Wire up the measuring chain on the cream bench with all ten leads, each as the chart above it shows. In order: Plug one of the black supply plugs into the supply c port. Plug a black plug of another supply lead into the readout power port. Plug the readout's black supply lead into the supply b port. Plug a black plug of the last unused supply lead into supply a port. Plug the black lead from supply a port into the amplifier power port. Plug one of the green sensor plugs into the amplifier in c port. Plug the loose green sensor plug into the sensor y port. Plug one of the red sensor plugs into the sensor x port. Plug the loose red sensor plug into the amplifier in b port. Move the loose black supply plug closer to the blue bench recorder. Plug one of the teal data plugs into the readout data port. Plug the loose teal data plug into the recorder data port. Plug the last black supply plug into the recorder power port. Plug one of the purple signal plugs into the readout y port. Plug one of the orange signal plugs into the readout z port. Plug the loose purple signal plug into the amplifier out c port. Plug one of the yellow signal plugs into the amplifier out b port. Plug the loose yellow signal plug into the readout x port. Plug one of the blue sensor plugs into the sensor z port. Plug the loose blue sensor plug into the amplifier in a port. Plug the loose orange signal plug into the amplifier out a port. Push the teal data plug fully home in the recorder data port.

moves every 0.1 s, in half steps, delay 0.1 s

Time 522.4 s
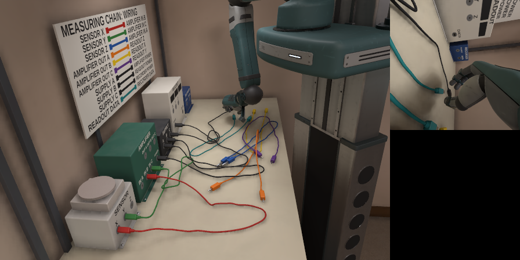C526 R532629557524577559422479559029t515525624i524569626m506569625e538506529

R504498506481508506500
R502500505489504502500
hold
R500500500
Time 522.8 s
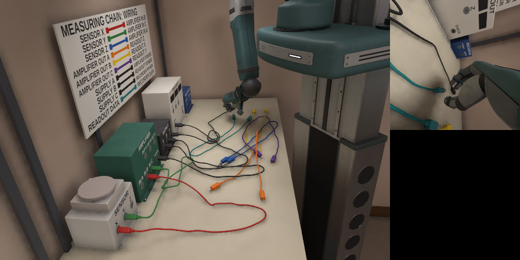C526 R532629558524583551425483564029t515525624i524569626m506569625e539501529

hold
R498502499t500496500i500504500m500504500
R494510504
R491520507
R489526507500498500500
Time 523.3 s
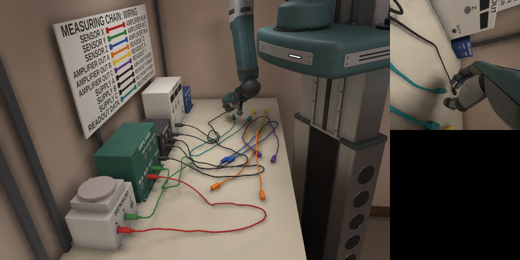C526 R531632559524583551425483564036t515521624i524572626m506572625e538504529

R492530503
R496526500
R498520499
hold
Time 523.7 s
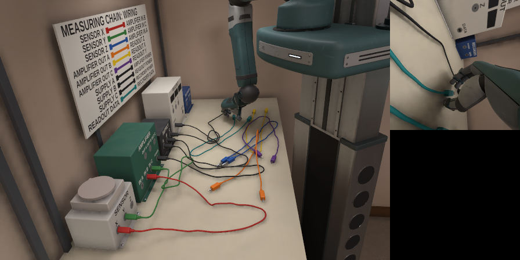C526 R530637559524583551424483563036t513521624i524573626m506573625e538509529

Rt502499501
Rt503501501i500498500m500498500
Rt503503500
Rt503508499i500495499m500496499
R500504500t503512497i499493498m500494498
